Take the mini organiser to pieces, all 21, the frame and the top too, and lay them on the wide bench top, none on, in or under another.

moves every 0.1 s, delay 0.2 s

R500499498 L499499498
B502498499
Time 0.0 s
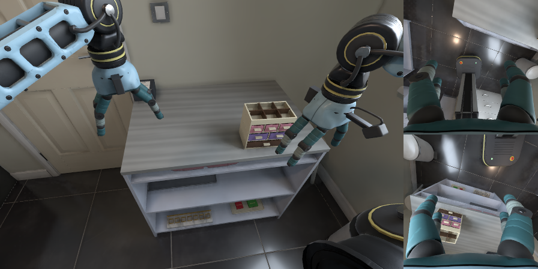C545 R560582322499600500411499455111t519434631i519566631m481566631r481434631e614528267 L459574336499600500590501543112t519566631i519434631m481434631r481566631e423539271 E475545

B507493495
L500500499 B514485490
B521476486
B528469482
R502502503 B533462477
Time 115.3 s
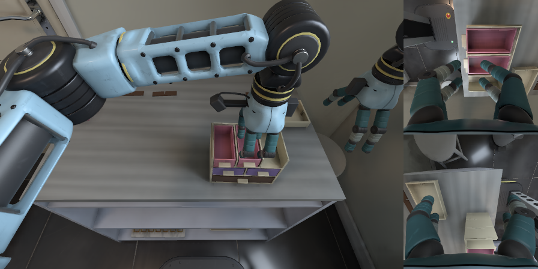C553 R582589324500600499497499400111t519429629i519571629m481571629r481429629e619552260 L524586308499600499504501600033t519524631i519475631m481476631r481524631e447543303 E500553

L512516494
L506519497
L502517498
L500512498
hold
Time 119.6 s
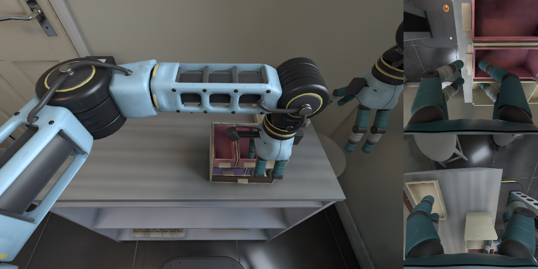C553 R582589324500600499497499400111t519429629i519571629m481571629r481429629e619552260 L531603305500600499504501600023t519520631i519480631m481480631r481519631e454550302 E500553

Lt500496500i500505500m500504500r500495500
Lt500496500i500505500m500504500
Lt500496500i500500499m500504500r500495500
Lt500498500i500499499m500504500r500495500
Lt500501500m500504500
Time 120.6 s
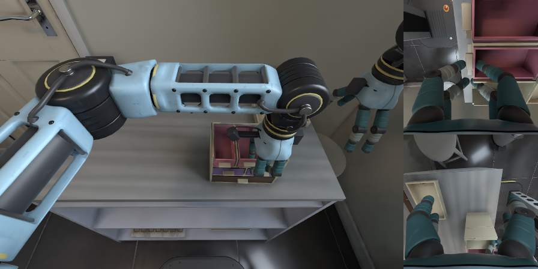C553 R582589324500600499497499400111t519429629i519571629m481571629r481429629e619552260 L531603305500600499504501600014t519514631i519484631m481491631r481507631e454550302 E500553

Lm500519490
Lt500487494i500521490m500519490r500483490
hold
L499498499i500521490
L499496499
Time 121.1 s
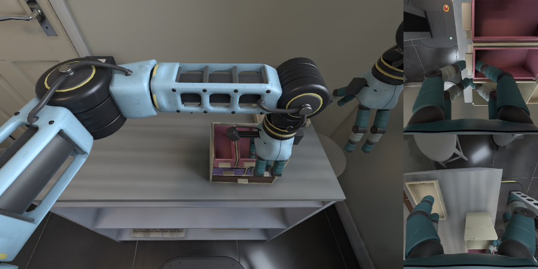C553 R582589324500600499497499400111t519429629i519571629m481571629r481429629e619552260 L531603305500600499504501600009t519511630i519486630m481493629r481503629e454550302 E500553

L499493498
L500492498
L499492498
L499492498
L499492498
L499492499
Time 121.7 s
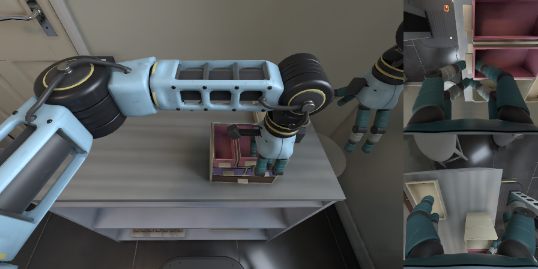C553 R582589324500600499497499400111t519429629i519571629m481571629r481429629e619552260 L531601305500600499504501600009t519511630i519486630m481493629r481503629e454549302 E500553

L499492499
L499492499
L499493498
hold
hold
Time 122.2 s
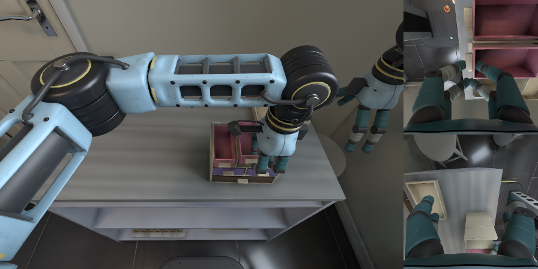C553 R582589324500600499497499400111t519429629i519571629m481571629r481429629e619552260 L531598305500600499504501600009t519511630i519486630m481493629r481503629e454548302 E500553

L499499499
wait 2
L499494499
L499489499
L499482499
L499478499
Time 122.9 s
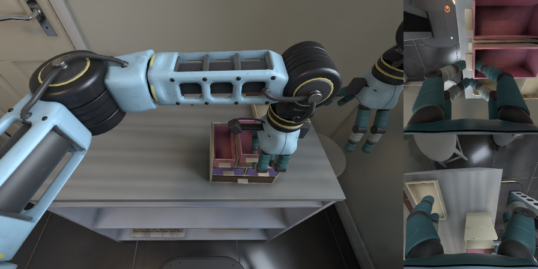C553 R582589324500600499497499400111t519429629i519571629m481571629r481429629e619552260 L531597305500600499504501600009t519511630i519486630m481493629r481503629e454547302 E500553

L498475499
L497475499
L491479500
L484483502
L472490504
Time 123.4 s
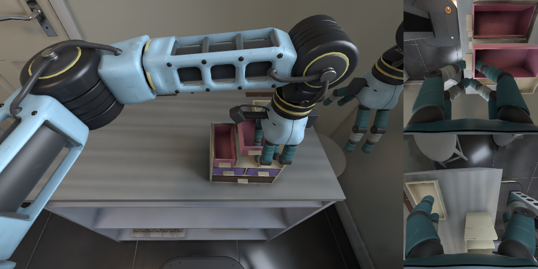C553 R582589324500600499497499400111t519429629i519571629m481571629r481429629e619552260 L531588305500600499504501600009t519511630i519486630m481493629r481503629e455544301 E500553

L460496507
L449500508
L442502510
L438503510
L437503511e441498496
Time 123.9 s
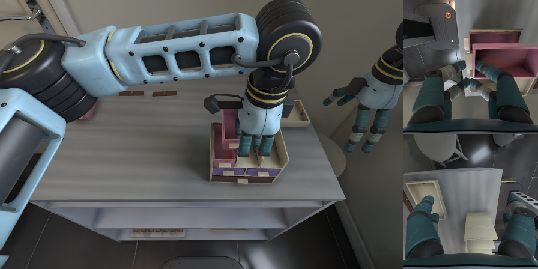C553 R582589324500600499497499400111t519429629i519571629m481571629r481429629e619552260 L516586308500600500504500600009t519511630i519486630m481493629r481503629e440543303 E500553

L436504513
L437505515
L438506519
L439508522
L441510526
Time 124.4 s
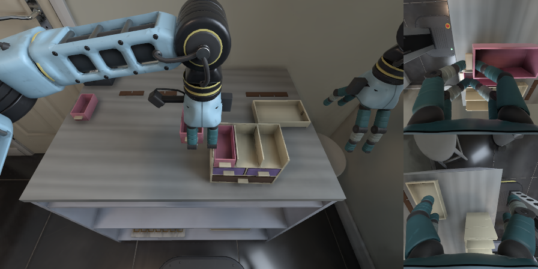C553 R582589324500600499497499400111t519429629i519571629m481571629r481429629e619552260 L495587313501600500504500600009t519511630i519486630m481493629r481503629e421543302 E500553

L443511530500499501500
L445513533
L446513535
L447514535500499501500
L447514535
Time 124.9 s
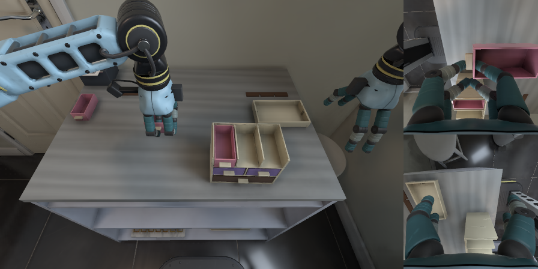C553 R582589324500600499497499400111t519429629i519571629m481571629r481429629e619552260 L472591325500600499503501600009t519511630i519486630m481493629r481503629e401547294 E500553

L448514535
L448514535501499501500
L447514536
L447514536
L446514536501499501500e492502493
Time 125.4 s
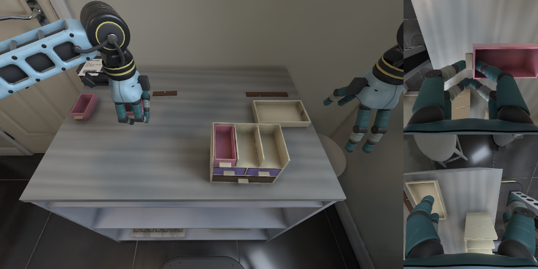C553 R582589324500600499497499400111t519429629i519571629m481571629r481429629e620552260 L452597339500600499502501600009t519511630i519486630m481493629r481503629e394551288 E500553

L447514535
L447514535
L449513535501499500500
L452512532
L457511530
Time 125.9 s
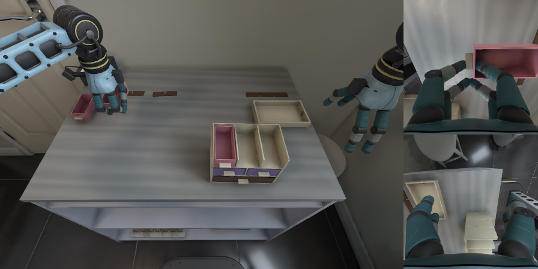C553 R582590324500600499497499400111t519429629i519571629m481571629r481429629e620552260 L434602351500600498501502600009t519511630i519486630m481493629r481503629e392552287 E500553

L465511524502499501500
L472511519
L479513514
L484515512
L488518509
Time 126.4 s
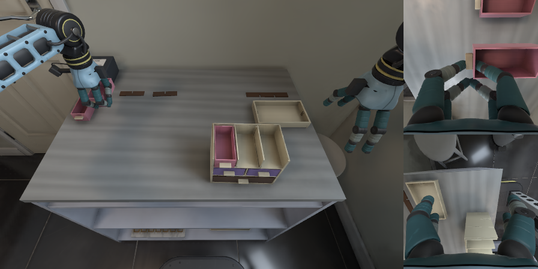C553 R582590324500600499497499400111t519429629i519571629m481571629r481429629e620552260 L419607362500600499500501600009t519511630i519486630m481493629r481503629e393553288 E500553

L490521506
L493523503t500488495i500522489
L496524500
L499524499
L500525499
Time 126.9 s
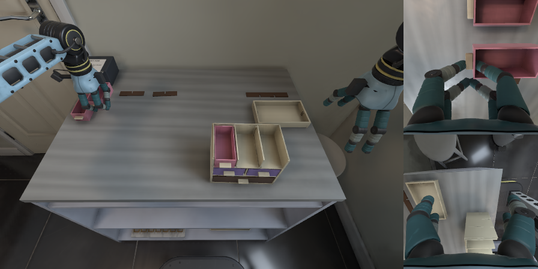C553 R582590324500600499497499400111t519429629i519571629m481571629r481429629e620552260 L414615365500600499500501600008t519511630i519487630m481493629r481503629e395556289 E500553

L500523499
L500519499
L500512499
L500506499
hold
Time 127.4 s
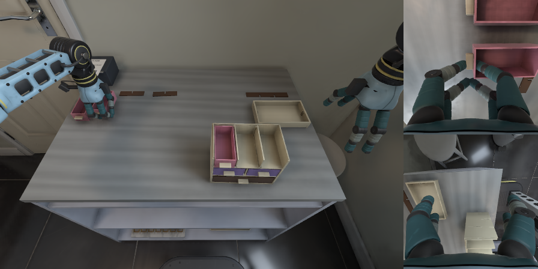C553 R582590324500600499497499400111t519429629i519571629m481571629r481429629e620552260 L414624365500600499500501600008t519511630i519487630m481493629r481503629e396560290 E500553

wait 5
L500499498
L501499498
hold
hold
hold
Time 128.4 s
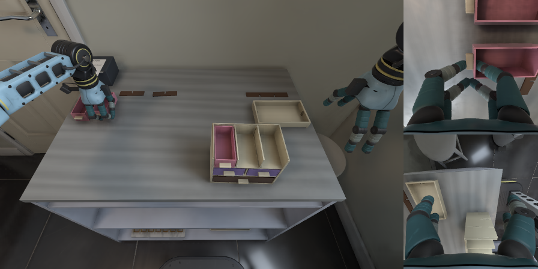C553 R582590324500600499497499400111t519429629i519571629m481571629r481429629e620552260 L415625365499600500500500600008t519511630i519487630m481493629r481503629e396560290 E500553

hold
L500501499
L500502499
L500504499
L499504499
L499504499
L499504499
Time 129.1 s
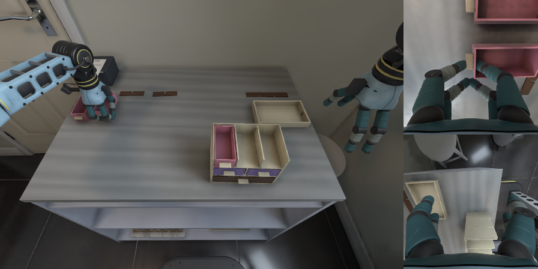C553 R582590324500600499497499400111t519429629i519571629m481571629r481429629e620552260 L415625365499600500500500600008t519511630i519487630m481493629r481503629e396561290 E500553

L500504499
L500505499
L500504499
L500504499
L500504499
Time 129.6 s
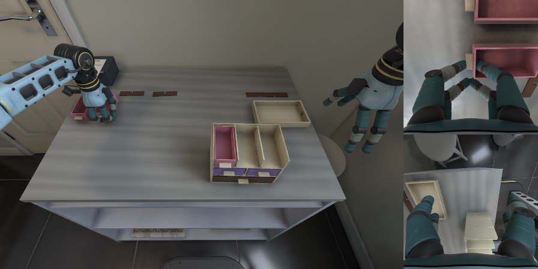C553 R582590324500600499497499400111t519429629i519571629m481571629r481429629e620552260 L415627365499600500500500600008t519511630i519487630m481493629r481503629e396561290 E500553

L500504499
L500499499
hold
hold
hold
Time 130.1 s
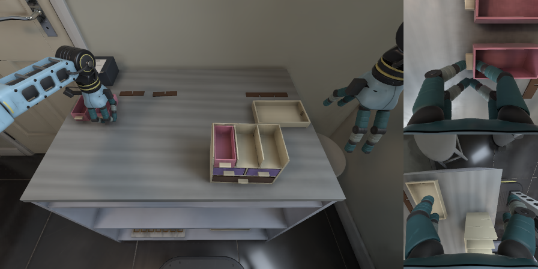C553 R582590324500600499497499400111t519429629i519571629m481571629r481429629e620552260 L414628365499600500500500600008t519511630i519487630m481493629r481503629e397562290 E500553

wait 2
Lt500490496i500517493m500515493r500486493
Lt500496499i500507498m500506498r500495498
Lt500501500i500499500m500499500r500501500
Lt500503500i500497500m500497500r500503500
Lt500505500i500495500m500495500r500504500
Lt500512500i500488500m500487501r500516501
Lm500487501r500516501
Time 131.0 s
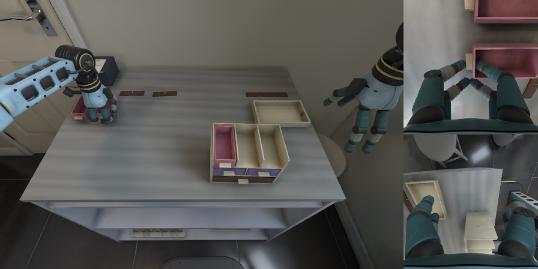C553 R582590324500600499497499400111t519429629i519571629m481571629r481429629e620552260 L415628365499600500500500600013t519514630i519484630m481491630r481506630e396562290 E500553

Lt500507500i500495500m500489501r500514501
Lr500508500
Lm500497500r500504500
Lm500498500
L499497499
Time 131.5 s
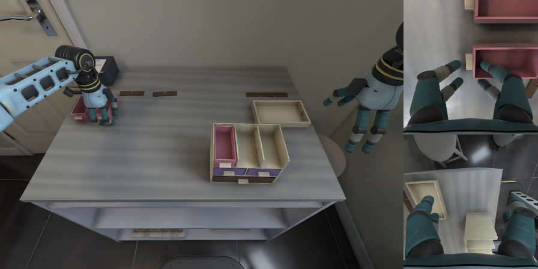C553 R582590324500600499497499400111t519429629i519571629m481571629r481429629e620552260 L415628365499600500500500600033t519524631i519475630m481477631r481522631e397562290 E500553

L499493499
L499485499r500501500
L500478499
L500474499
L501472499
L500475499
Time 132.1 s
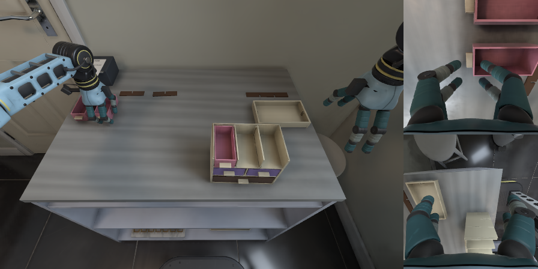C553 R582590324500600499497499400111t519429629i519571629m481571629r481429629e620552260 L414625365499600500500500600032t519524631i519476630m481476631r481524631e396560290 E500553

L500480500
L500488499
hold
L500497499
hold
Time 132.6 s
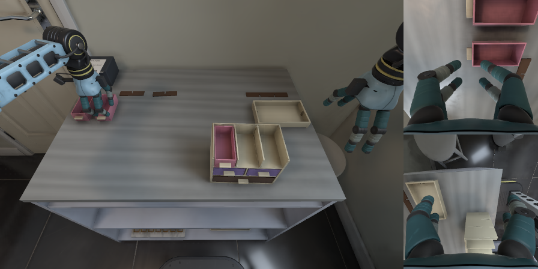C553 R582590324500600499497499400111t519429629i519571629m481571629r481429629e620552260 L414616365499600500500500600032t519524631i519476630m481476631r481524631e395557290 E500553

hold
hold
L504498496
L509495492
L519491486
L528486481
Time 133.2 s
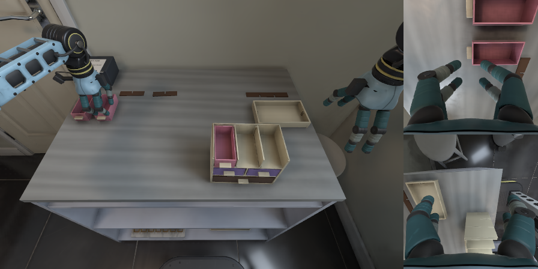C553 R582590324500600499497499400111t519429629i519571629m481571629r481429629e620552260 L415616365499600500500500600032t519524631i519476630m481476631r481524631e395557290 E500553

L538481474499501500500
L547477469
L553474465
L556472463499501499500
L558472462
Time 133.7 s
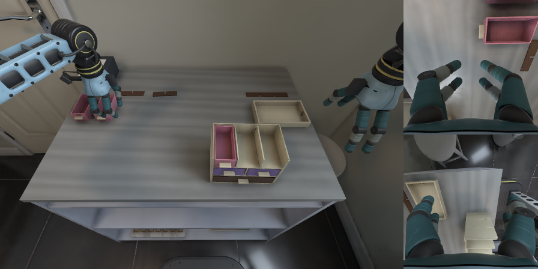C553 R582590324500600499497499400111t519429629i519571629m481571629r481429629e620552260 L428610357499600500501500600032t519524631i519476630m481476631r481524631e393555288 E500553

L558472462499501499500
L559472462
L559472461499502499500
L560473461
L560473461e525486517
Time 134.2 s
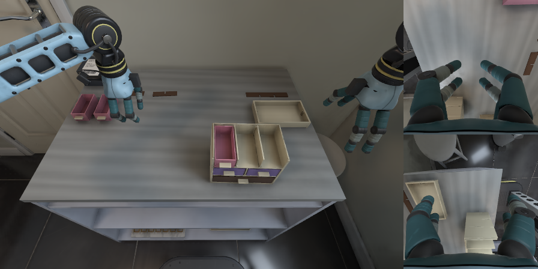C553 R582590324500600499497499400111t519429629i519571629m481571629r481429629e620552260 L450599343499600500501500600032t519524631i519476630m481476631r481524631e394552289 E500553

Re500500501 L561476462
L562478462499501500500e535486519
L564483462
L564486462
L565490463
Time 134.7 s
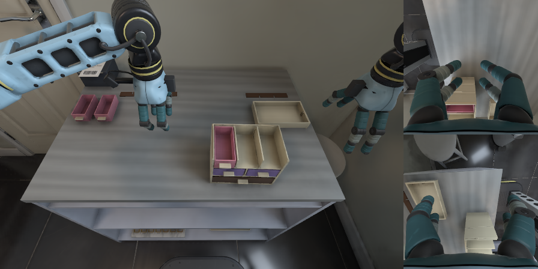C553 R582590324500600499497499400111t519429629i519571629m481571629r481429629e620552260 L473591329499600500503500600032t519524631i519476630m481476631r481524631e403549295 E500553

L565494463
L564496464
L562497466
L555497470
L547499474
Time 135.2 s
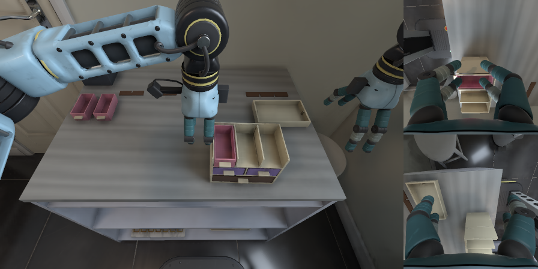C553 R582589324500600499497499400111t519429629i519571629m481571629r481429629e619552260 L498586316499600499504501600032t519524631i519476630m481476631r481524631e422544302 E500553

L537502479
L528506483
L518512488
L510518492
L505520495
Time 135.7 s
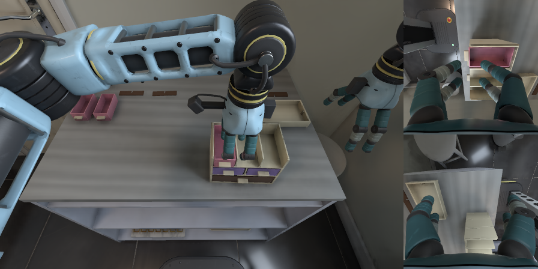C553 R582589324500600499497499400111t519429629i519571629m481571629r481429629e619552260 L514587307499600499504501600032t519524631i519476630m481476631r481524631e438542303 E500553

L501519497
L500513499
L499507499
hold
hold
